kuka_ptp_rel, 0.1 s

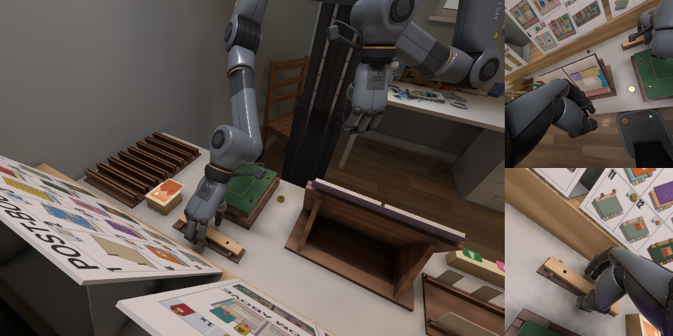R joints 17 11 -40 54 -17 -38 67, 575 -145 35, 0 0 -100, 99 -15 0, 46, tips 17 15 124, 26 78 125, 6 78 125, -13 40 67. L joints -1 27 -52 134 3 -113 76, 306 86 271, -43 -8 -90, -83 -34 44, 10, tips 17 -33 124, 25 -60 124, 6 -61 125, -14 -61 121. Torso joints 931. Base. Camera 852 44 513, -73 -25 -64, -38 92 8

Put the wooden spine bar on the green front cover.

R: PTP_REL {A1 -0.01, A2 -0.03, A3 0.01, A4 0.00, A5 -0.06, A6 -0.01, A7 0.03}
R: GRIP(46.7)
L: PTP_REL {A1 -0.05, A2 0.04, A3 -0.02, A4 0.06, A5 -0.03, A6 0.01, A7 0.01}
L: GRIP(10.6)
